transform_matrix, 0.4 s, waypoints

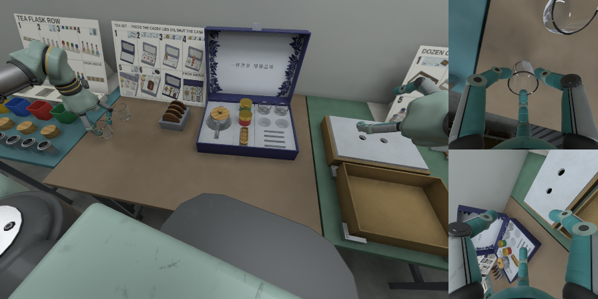R 514 -208 248, 77 13 -63, -62 -8 -78, 95, tips 0 -56 147, 49 28 147, -48 28 147. L 353 624 60, 0 0 -100, 92 -39 0, 45, tips 0 30 147, 26 -16 146, -27 -15 146. Base. Head 22 52. Camera 94 30 522, 56 23 -79, 37 -93 0
right matrix: 0.151 -0.624 0.767 0.514 -0.988 -0.078 0.131 -0.208 -0.022 -0.778 -0.628 0.248; gripper: 0.095; thumb: 0.000 -0.056 0.147; index: 0.049 0.028 0.147; middle: -0.048 0.028 0.147
left matrix: 0.387 0.922 0.003 0.353 0.922 -0.387 -0.003 0.624 -0.002 0.004 -1.000 0.060; gripper: 0.045; thumb: 0.000 0.030 0.147; index: 0.026 -0.016 0.146; middle: -0.027 -0.015 0.146
base: 0.000 0.000 0.000
head: 0.380 0.915

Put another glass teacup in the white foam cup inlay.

right matrix: 0.151 -0.624 0.767 0.514 -0.988 -0.077 0.132 -0.208 -0.023 -0.778 -0.628 0.248; gripper: 0.096; index: 0.048 0.028 0.147
left matrix: 0.387 0.922 0.003 0.356 0.922 -0.387 -0.004 0.609 -0.002 0.004 -1.000 0.140; gripper: 0.031; thumb: 0.000 0.021 0.144; index: 0.016 -0.009 0.142; middle: -0.017 -0.009 0.143
head: 0.382 0.914
